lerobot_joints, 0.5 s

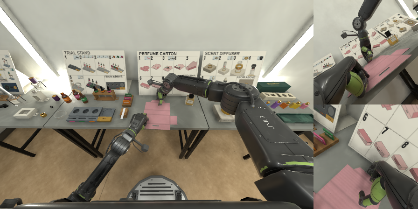R joints 84 14 -101 62 81 -53 51, 601 -12 15, -26 17 -95, 96 13 -24, 38, tips 15 11 114, 15 84 115, 6 44 75, -10 40 66, -21 39 59. L joints -4 20 -29 119 -9 -30 27, 457 55 9, 59 -30 -75, -71 26 -66, 0, tips 22 -44 80, 17 -50 125, 6 -43 74, -10 -40 66, -22 -39 60. Torso joints 329. Base. Camera 99 0 537, 68 0 -74, 0 -100 0
{"right_j1.pos": 83.9, "right_j2.pos": 13.7, "right_j3.pos": -100.7, "right_j4.pos": 62.1, "right_j5.pos": 80.6, "right_j6.pos": -52.8, "right_j7.pos": 50.7, "right_grip.pos": 40, "right_thumb_x.pos": 15.0, "right_thumb_y.pos": 10.6, "right_thumb_z.pos": 114.3, "right_index_x.pos": 14.9, "right_index_y.pos": 84.4, "right_index_z.pos": 115.0, "right_middle_x.pos": 6.1, "right_middle_y.pos": 43.5, "right_middle_z.pos": 74.7, "right_ring_x.pos": -10.3, "right_ring_y.pos": 40.1, "right_ring_z.pos": 65.6, "right_little_x.pos": -21.1, "right_little_y.pos": 38.8, "right_little_z.pos": 59.4, "left_j1.pos": -3.5, "left_j2.pos": 19.8, "left_j3.pos": -29.1, "left_j4.pos": 119.4, "left_j5.pos": -8.7, "left_j6.pos": -30.0, "left_j7.pos": 27.5, "left_grip.pos": 0, "left_thumb_x.pos": 21.5, "left_thumb_y.pos": -44.4, "left_thumb_z.pos": 80.1, "left_index_x.pos": 16.7, "left_index_y.pos": -50.4, "left_index_z.pos": 125.2, "left_middle_x.pos": 6.1, "left_middle_y.pos": -43.1, "left_middle_z.pos": 74.1, "left_ring_x.pos": -10.0, "left_ring_y.pos": -39.9, "left_ring_z.pos": 66.4, "left_little_x.pos": -22.1, "left_little_y.pos": -39.0, "left_little_z.pos": 59.7, "t1.pos": 329.0, "forward.pos": 0.0, "left.pos": 0.0, "turn_left.pos": 0.0}

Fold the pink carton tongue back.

{"right_j1.pos": 84.1, "right_j2.pos": 14.7, "right_j3.pos": -100.9, "right_j4.pos": 64.6, "right_j5.pos": 79.6, "right_j6.pos": -53.0, "right_j7.pos": 52.6, "right_grip.pos": 39, "right_thumb_x.pos": 15.0, "right_thumb_y.pos": 10.6, "right_thumb_z.pos": 114.3, "right_index_x.pos": 14.8, "right_index_y.pos": 82.2, "right_index_z.pos": 115.1, "right_middle_x.pos": 6.1, "right_middle_y.pos": 42.8, "right_middle_z.pos": 74.2, "right_ring_x.pos": -10.3, "right_ring_y.pos": 40.2, "right_ring_z.pos": 65.6, "right_little_x.pos": -20.8, "right_little_y.pos": 38.8, "right_little_z.pos": 59.1, "left_j1.pos": -3.5, "left_j2.pos": 19.5, "left_j3.pos": -29.3, "left_j4.pos": 118.0, "left_j5.pos": -8.9, "left_j6.pos": -29.9, "left_j7.pos": 27.4, "left_grip.pos": 0, "left_thumb_x.pos": 22.2, "left_thumb_y.pos": -44.6, "left_thumb_z.pos": 80.6, "left_index_x.pos": 15.8, "left_index_y.pos": -53.1, "left_index_z.pos": 125.2, "left_middle_x.pos": 6.1, "left_middle_y.pos": -43.1, "left_middle_z.pos": 74.0, "left_ring_x.pos": -10.0, "left_ring_y.pos": -39.9, "left_ring_z.pos": 66.3, "left_little_x.pos": -22.0, "left_little_y.pos": -39.0, "left_little_z.pos": 59.6, "t1.pos": 328.7, "forward.pos": 0.0, "left.pos": 0.0, "turn_left.pos": 0.0}
